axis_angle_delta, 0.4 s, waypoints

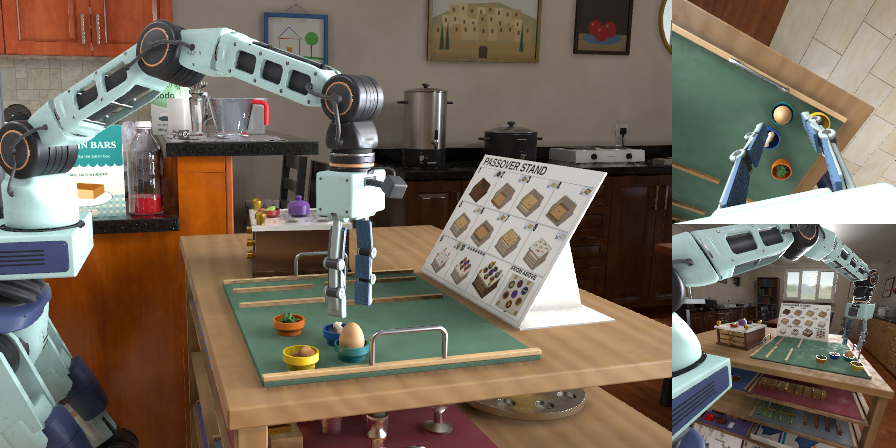R 520 -450 103, 0 0 -100, -71 -71 0, 61. Base. Camera 283 -1374 376, 22 96 -17, 97 -23 1

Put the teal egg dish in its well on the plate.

position: 0.3 0.0 -6.2
